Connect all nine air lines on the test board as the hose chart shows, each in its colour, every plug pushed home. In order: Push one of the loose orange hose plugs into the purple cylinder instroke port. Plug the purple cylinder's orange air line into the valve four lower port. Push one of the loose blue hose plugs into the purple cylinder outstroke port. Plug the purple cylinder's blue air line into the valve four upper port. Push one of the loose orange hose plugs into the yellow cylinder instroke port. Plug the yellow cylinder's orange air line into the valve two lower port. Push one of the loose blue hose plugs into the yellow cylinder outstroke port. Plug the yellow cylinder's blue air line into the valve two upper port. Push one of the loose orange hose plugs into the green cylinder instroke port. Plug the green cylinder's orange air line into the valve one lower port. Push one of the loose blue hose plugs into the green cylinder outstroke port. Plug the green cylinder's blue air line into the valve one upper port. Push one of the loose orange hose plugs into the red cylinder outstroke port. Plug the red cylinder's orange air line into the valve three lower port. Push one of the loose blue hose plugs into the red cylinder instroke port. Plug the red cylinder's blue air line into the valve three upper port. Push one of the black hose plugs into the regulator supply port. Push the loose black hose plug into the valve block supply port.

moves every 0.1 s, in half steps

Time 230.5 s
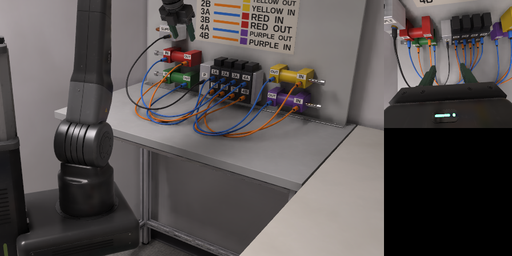C521 R498571660527586543584500446060e445511551

hold
hold
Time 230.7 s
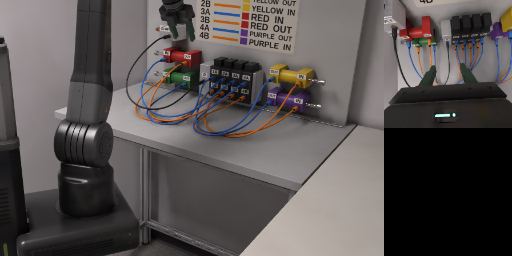C521 R498571660527586543584500446060e445511551

done
